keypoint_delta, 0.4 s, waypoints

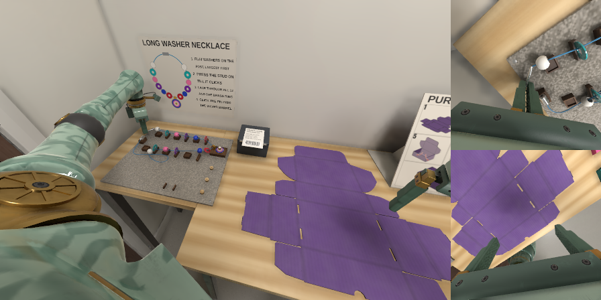R 366 278 120, 0 100 0, 79 0 -62, 110. L -364 426 605, -7 100 -3, 51 1 -86, 4. Base. Head 38 42. Camera 453, 0 67 74, 100 0 0

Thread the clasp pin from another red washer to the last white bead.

L501505501520500521510500497 B500500500
